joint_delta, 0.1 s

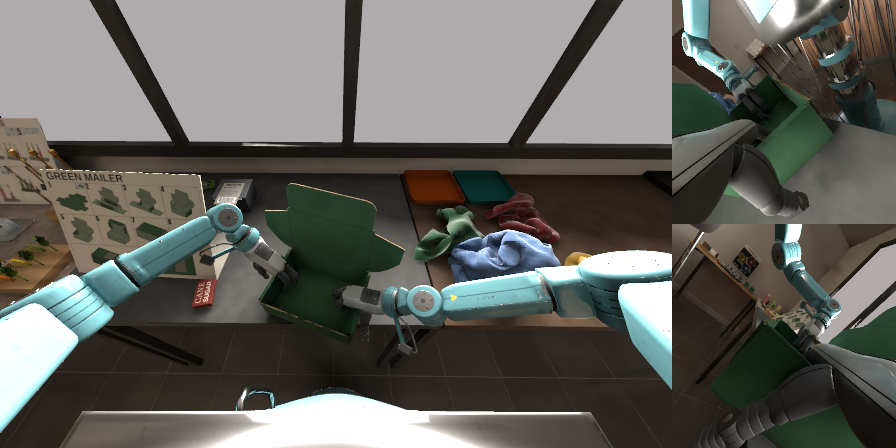R joints 63 39 -115 107 -46 -14 102, 341 -17 866, 15 38 -91, 32 85 41, 64, tips 64 -31 104, 20 38 113, 4 57 126. L joints 47 37 -59 82 91 -75 -81, 415 166 880, 0 0 -100, 35 94 0, 56, tips 15 -12 124, 21 -81 125, 4 -85 125. Torso joints 399. Base. Head 0 49. Camera 118 0 1453, 66 0 -75, 0 -100 0

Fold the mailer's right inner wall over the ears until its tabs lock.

R501499499500501499500497t503500498i498493494m499501500 L490495515481533495472493t500498500i500503500m500505500 B500500500 E501500
